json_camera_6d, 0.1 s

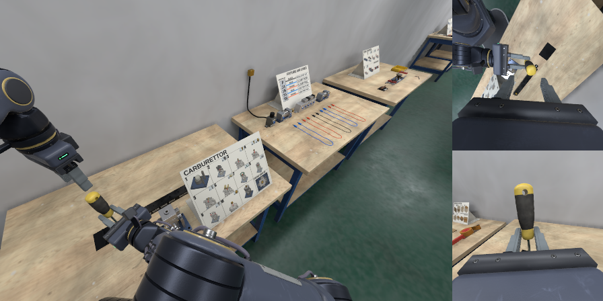R -360 193 531, -89 -22 40, 45 -59 67, 26. L -364 73 421, -1 73 69, -92 -27 28, 56. Base. Camera 772, 0 -73 -69
{"right": {"position": [-0.360, 0.193, 0.531], "rotation": [-0.088, -0.773, -0.628, 0.449, -0.594, 0.667], "gripper": 0.026}, "left": {"position": [-0.364, 0.073, 0.421], "rotation": [-0.394, 0.628, -0.671, -0.919, -0.274, 0.283], "gripper": 0.056}, "base": [0.000, 0.000, 0.000]}

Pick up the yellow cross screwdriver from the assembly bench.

{"right": {"position": [-0.360, 0.183, 0.521], "rotation": [0.009, -0.731, -0.683, 0.413, -0.619, 0.668], "gripper": 0.000}, "left": {"position": [-0.364, 0.073, 0.421], "rotation": [-0.394, 0.628, -0.671, -0.919, -0.274, 0.283], "gripper": 0.056}, "base": [0.000, 0.000, 0.000]}
